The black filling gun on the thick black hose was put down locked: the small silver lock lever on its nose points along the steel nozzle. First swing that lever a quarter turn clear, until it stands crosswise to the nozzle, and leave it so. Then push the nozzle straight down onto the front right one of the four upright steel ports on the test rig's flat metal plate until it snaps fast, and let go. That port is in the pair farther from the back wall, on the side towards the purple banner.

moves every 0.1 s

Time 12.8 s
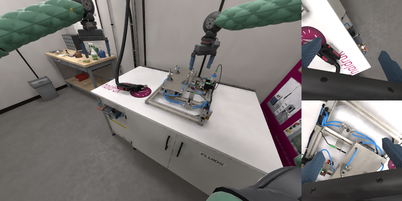C538 R576555401500600500403500476110e657478304 L427539405500600500403500476110e350523312

R499498498 L499499498
hold
R500498498
R502498498
R504498498
R506498498501501501500
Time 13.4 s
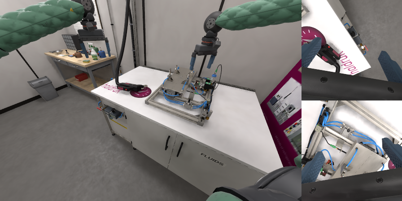C538 R577555401500600500403500476110e658479304 L427539405500600500403500476110e350523312

R507498497e500501501
R508498496501501501500
R509497496501501502500e502502499
R511498496501501502500e504503498
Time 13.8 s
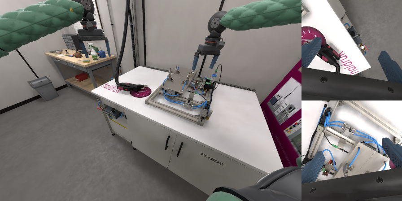C538 R580555401498600501403498477110e660480300 L427539405500600500403500476110e350523312

R513498496501501502500e505504498
R513499496501500502500e506506497
R514500495502501503500e506507496
R514500494502501503500e507508495
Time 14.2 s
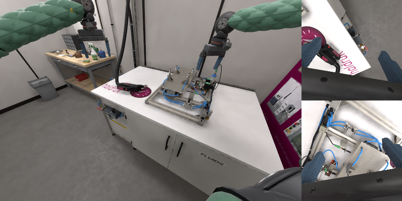C538 R587556399493600503403494479110e665484295 L427539405500600500403500476110e350523312

R515500494501501503500e508508495
R516501494501501503500e509510495
R515502494502501504500e509511494
R515503494502500504500e510513493
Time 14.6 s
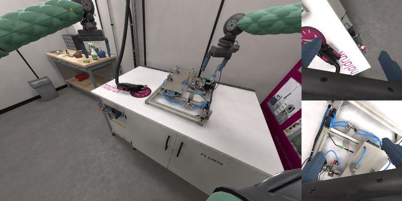C538 R593557398489599505403490480110e671490289 L427539406500600500403500476110e350523312

R515504494502500504500e510515493
R514505493502500505500e510516494
R512506493502500505500e511517494
R511507493502500505500e510518496
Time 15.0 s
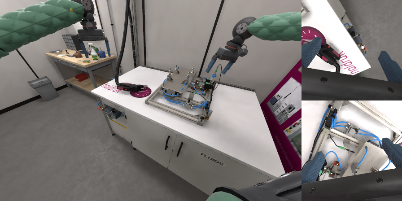C538 R599560396481598509404483479110e678498283 L427539406500600500403500476110e350523312

R509509493502499505500e510520496
R507509494502499505500e509522498
R505510494502499506500e510524497
R503511494502498506500
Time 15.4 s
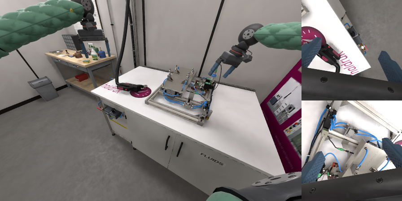C538 R603564394473596511406476477110e683508278 L427539406500600500403500476110e350523312

R501512495502498506500
R498512495502497506500
R494512495503497506500e508532504
R491512496503496507500e508538507
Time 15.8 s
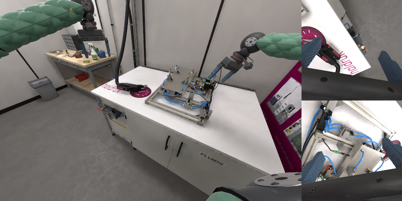C538 R602570393463592513409468473110e687518276 L426539406500600500403500476110e350523312

R489512497503496507500e507540509
R486513498503496507500e505542513
R482512499503495506500e504544516
R480511499503494506500e502543518
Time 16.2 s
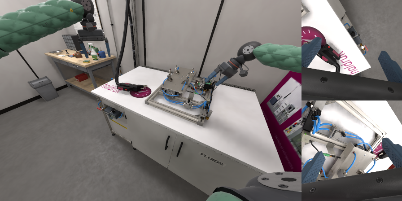C538 R596576393453587514415460465110e689531277 L426539406500600500403500476110e349523313

R477510499503494506500e501544519
R475508499503494506500e499544521
R472507499503493506500e498543523
R471506500504493506500e495539525
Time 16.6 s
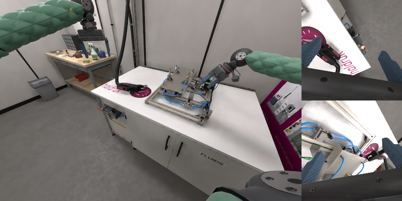C538 R586581393444582513423455456110e689544282 L426539406500600500403500476110e349523312

R469504500504493505500e494537524
R467503499504493505500e493535527
R466501499504493505500e491532527
R465500499504492505500e490529528
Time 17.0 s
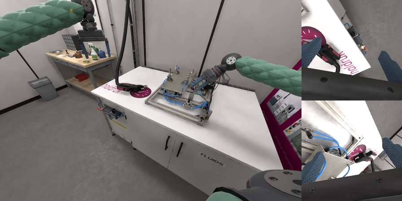C538 R572583394437577511432452445110e687556290 L427540406500600500403500476110e349523312

R464499498504492504500e488525530
R463497498504492504500e487523530
R464496497504492504500e487519528
R464496496504492503500e486516529
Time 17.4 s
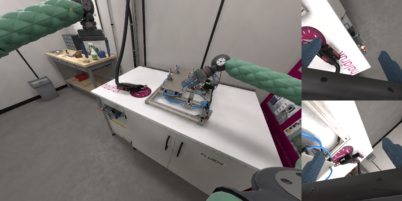C538 R559583393432573508440451436110e683562300 L427539406500600500403500476110e350523312

R464495495505492503500e485514529
R465494494505492503500e484512529
R467494494504492502500e484510528
R467493494504492502500e484508528
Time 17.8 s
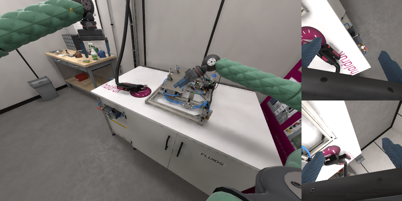C538 R544581392429570504451454426110e678566311 L427539405500600500403500476110e350523312

R468493493504493502500e483506527
R470493492504493501500e485504525
R471493492504493501500e485503524
R473492492504494501500e483502524
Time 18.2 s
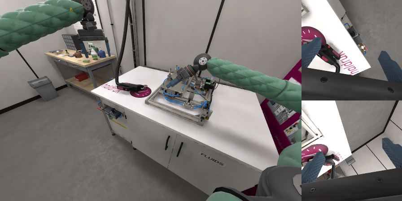C538 R530579389427568500461458418110e673566320 L427539405500600500403500476110e350523312

R474493492504494501500e485501522
R476494492504494501500e485500521
R478494492503495500500e487500519
R481493492503495500500e486499518
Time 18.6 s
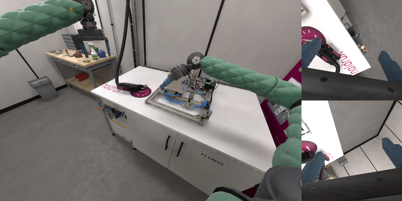C538 R520577386426568497469462413110e668565327 L427539405500600500403500476110e350523312

R482494493503495500500e487499517
R484495493503496500500e487498516
R485495493502497500500e489499514
R487495494502497500500e489499513
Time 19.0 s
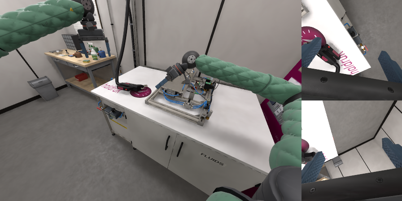C538 R513575384427568495474465410110e664563332 L427539405500600500403500476110e350523312

R489496495502497500500e491499511
R491497495e493500509
R493497496501498500500e494501508
R494497496e493501508
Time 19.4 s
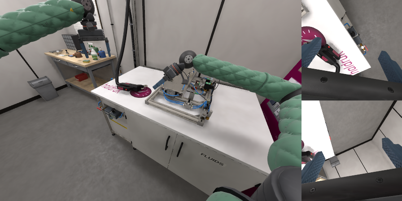C538 R509574382427568494477467408110e662562334 L427539405500600500403500476110e350523312

hold
R498498498
hold
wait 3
R499498498
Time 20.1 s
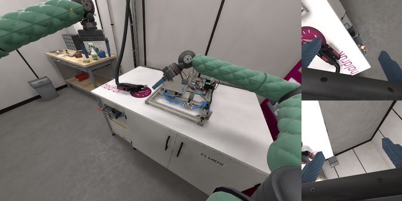C538 R508574382427568494478467408110e661562335 L427540405500600500403500476110e350523312

R499497497
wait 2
R499498498
hold
R498499499501500500476
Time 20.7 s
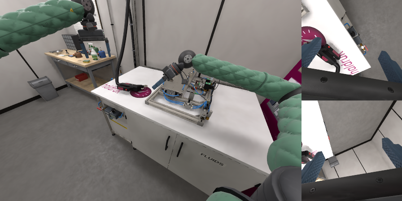C538 R508574382427568494478467408110e662562335 L427540405500600500403500476110e350523312

R492503505503500498500
R486507511506501496500
R477513519509502494500
R471518526512503492500
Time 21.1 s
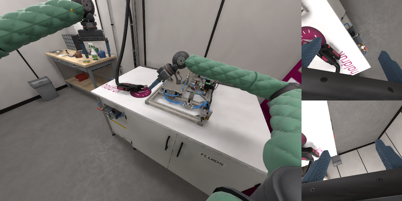C538 R501579388431573502475478406086e656563341 L427540405500600500403500476110e350523312

R467521530514503491500e461502535
R465521531516503490500e459499535
R465520532516504490500e457500534
R466520532516504490500e456501532
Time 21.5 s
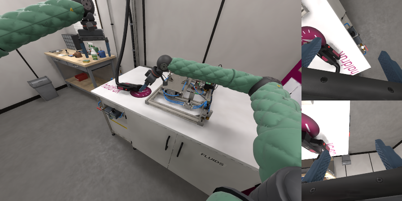C538 R487588402443579521469503405086e641562354 L427539405500600500403500476110e351523312

R465520533516504490500
R464521533516504490500 L500498498
R466520532516504490500
R466520532516504490500
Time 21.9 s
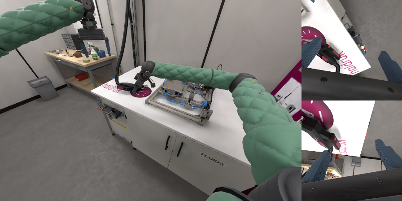C538 R473597417456579542467529410086e622562366 L428539405500600500403500476110e351522312

R465519532516504490500
R466518532516503490500e446503521
R465519532516503490500e445503519
R466518532516504490500e443505517
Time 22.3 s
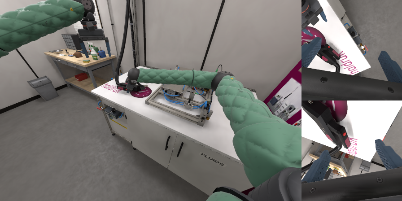C538 R458606431470573561469553421086e602563374 L428539405500600500403500476110e351523312

R466520532516504490500
R467519532516504490500
R467518531516503490500
R466518531516503490500e438509507
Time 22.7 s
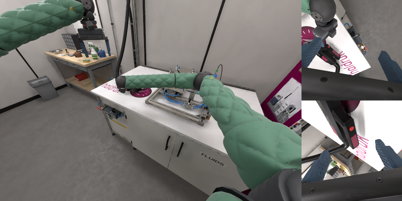C538 R443614445483561578475573437086e580565379 L428539405500600500403500476110e351522311

R467518531516504490500e437509504
R467517531516504490500e435511501
R468517529515503491500e437513498
R472514527513503492500
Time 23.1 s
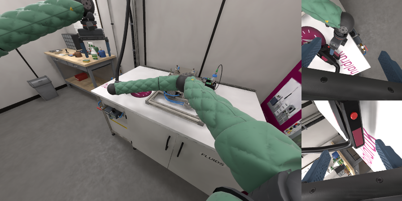C538 R430622458495544590483588456086e556568380 L428539405500600500403500476110e352522311

R478511521511502493500 L502498499
R484507515509502495500
R492503508505501497500
hold
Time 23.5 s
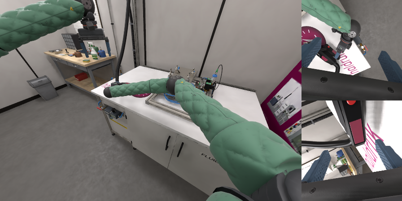C538 R423625464499535594489593465086e542571378 L428539405500600500403500476110e352522311

hold
R502499499
hold
hold
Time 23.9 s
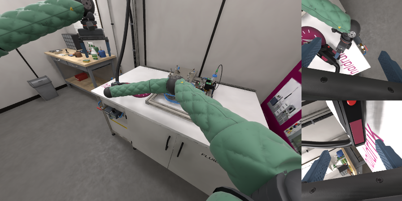C538 R423625464499535594489593465086e542571378 L428539405500600500403500476110e352522311

hold
R503499500
R504499500
R503499500
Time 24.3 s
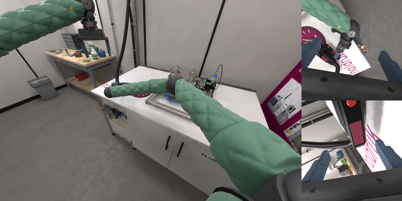C538 R424626464499535594489593465086e542571378 L428539405500600500403500476110e352522312

hold
hold
R501502507
R501506516500501500500
R502509526
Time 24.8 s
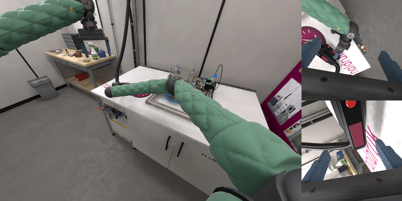C538 R424628468500535594488593465086e540573378 L428539405500600500403500476110e352522312

R501510530e475512494
R502510529e474511494
R501507524
R502505519
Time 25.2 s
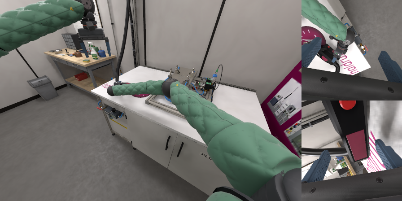C538 R424632480501535594488593465086e534575376 L428539405500600500403500476110e352522311

R502504515
R501502507
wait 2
R502498499
hold
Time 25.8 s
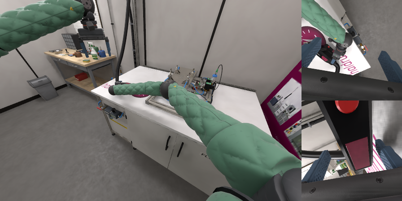C538 R424634485500535594488593465086e532577375 L428539405500600500403500476110e352522311

hold
R501497499
hold
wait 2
R501498499500501500460 L502498499500500500460
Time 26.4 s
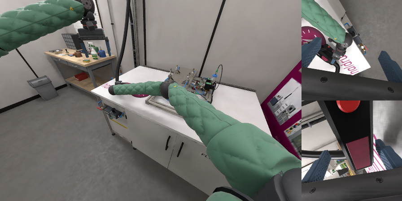C538 R424634485500535594488593465086e532577376 L428539405500600500403500476110e352522311

R501498499500501500460 L502498499500500500460
R501498498500500500460 L501498499500500500460
R502498499500500500460
R502496499500500501460 L502498498
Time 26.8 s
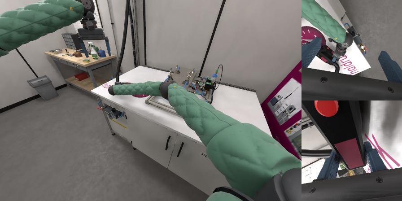C538 R424634484501535594488593465047e532577375 L428539405500600500403500476110e352522311

R502496499500500501460 L503498498
R502496499500500500460 L502498498500500500460
L502498499500500500460
L502498499500500500460
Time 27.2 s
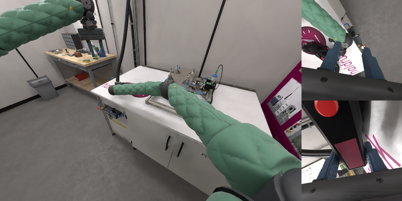C538 R424634485501536593488593465047e532577375 L428539404500600500403500476031e352522311

L502499499500500500469
R502496498500500501490
R501496498500500501490
R501496498500500501490
hold
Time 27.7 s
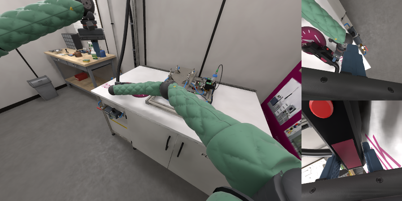C538 R424634485501535594489593465041e532577375 L428539404500600500403500476000e352522311

hold
hold
R502491496499499501500
R504482492497497502500
R506475492493496503500
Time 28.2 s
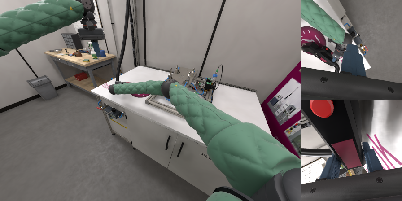C539 R425632483499537593489592463040e536575376 L428539404501600499403500476000e352522311

R507474494490496504500e510488504 L503497498
R506476497488497504500
R506477498487497504500
R507477497488496505500 L500499499
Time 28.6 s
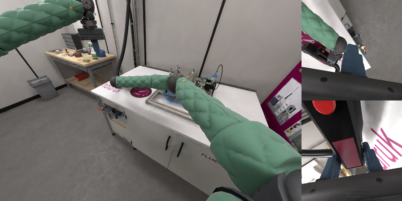C538 R427623482491552585487584447040e543568378 L428539404500600500403500476000e352522311

R509475497487495506500
R512475498488494507500
R513475498488494508500
R514476498489494508500
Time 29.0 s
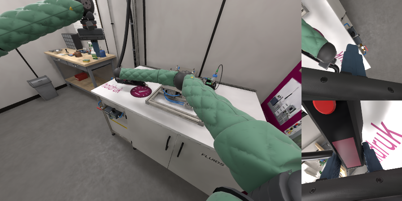C538 R430615482481564575485573434040e554564380 L428539404500600500403500476000e352522311

R515475498489494508500e513496501
R517475498489493508500e514496501
R519473498490493509500
R521474499491493510500
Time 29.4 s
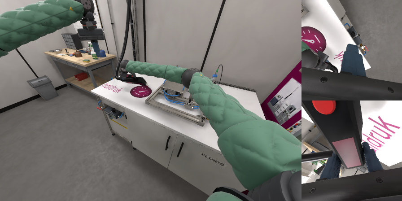C538 R437605481465572560484559421040e565561380 L428539404500600500403500476000e352522311

R521474499491494510500
R522475500491494510500 L505500499502499501500e505498504
R523476501491494511500 L510505500506498502500e504492501
R524476502491493511500 L517510501510497504500e505492502
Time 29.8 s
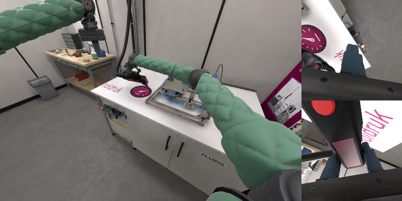C539 R445596482449572547485546413040e575562379 L429540404499600503403500475000e351520309

R525476503491493511500 L523516502513495505500e507497506
R522473500492494509500 L527519503515494506500
R517467495493495507500 L529522504516493507500
R510460488495495505500 L528521504517493506500
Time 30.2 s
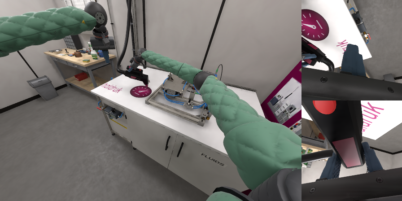C539 R452589482437570534489535407040e581564378 L438548406490597521405497467000e352518310

R505455484497495504500e495491502 L528520502517493506500
R502455481498495503500e494490502 L528519501517493506500
R500456479498495502500e492490502 L528519502517493507500
R499460478498495502500e490492503 L528520502517493507500
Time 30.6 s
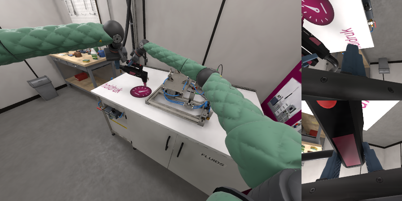C539 R454573475432570523495527404040e584560378 L451558408476586544410498456000e358518315

R496461477497496502500e490492502 L528521503517493507500
R495464476497496502500e490492502 L527520503517494506500
R493465474497496502500e490491502 L527519502517494506500
R491464471497495501500e490488502 L528519501517493507500
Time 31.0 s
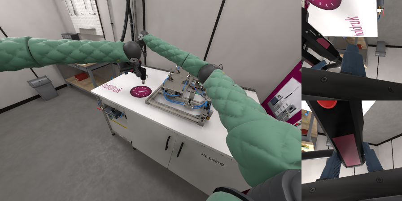C539 R451559465430570515500521402040e584554378 L463568410463570562415502447000e369518324

R491466471497495501500 L527518501516493507500
R490466471497495501500 L528516502517493507500
R490467471497495501500 L528516504517493507500e549500525
R490466471497495500500 L529513509517493506500e559484522
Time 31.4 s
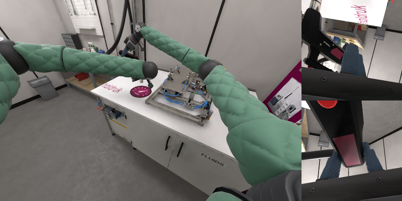C539 R447548453430571507506516401040e583549378 L475576412450549571421508439000e387518334

R491467471497495500500 L529509513516493506500e565475518
R491469472496495501500 L531505520516494507500e576473516
R492473476496496501500 L532497530515494506500e581475512
R494481483498496501500 L530490537514494505500e571492511
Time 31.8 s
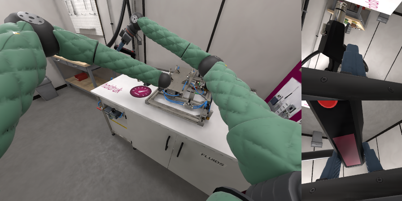C539 R444538443430572500510510401040e581544378 L488579422439525575426516434000e418505340

L526486539511496504500
R498494498 L520487535508497503500
L515488528506498502500
R499493497 L508492515504499501500
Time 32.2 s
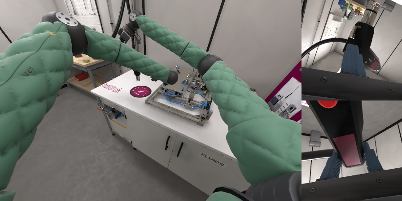C539 R442537442430571499512510401040e580543378 L498574437433512574429521433000e436506342

R500493496499497501500 L503495504
L500497499500500500500
hold
hold
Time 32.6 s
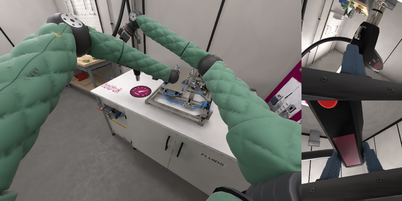C539 R442536441430571499512510401040e580544378 L499573439433510574429522433000e438507343

L499499498
L499498498
R498494497 L498497497
R498493496
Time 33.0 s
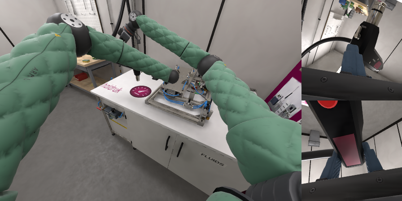C539 R442537441430571499512510401040e580544378 L499573438433511574429521433000e437506343

R498493496
R499494497498497501500
hold
L499498498
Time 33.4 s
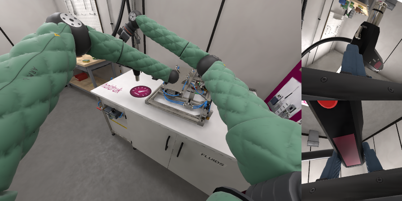C539 R442536441430571498513509401040e579544378 L499573438433511574429521433000e437506343

hold
R500494497499498500500 L497500499
L490505502
L481511507500501501500
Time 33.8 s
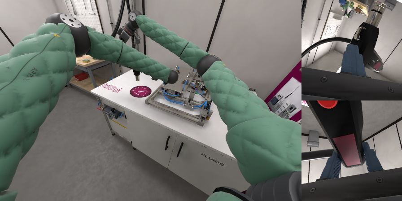C539 R442536441430571498513509401040e579544378 L497574439433511574429521433000e436507343

L473517511
L470519513500501501500
R500494497 L474513514500501501500
L483505513
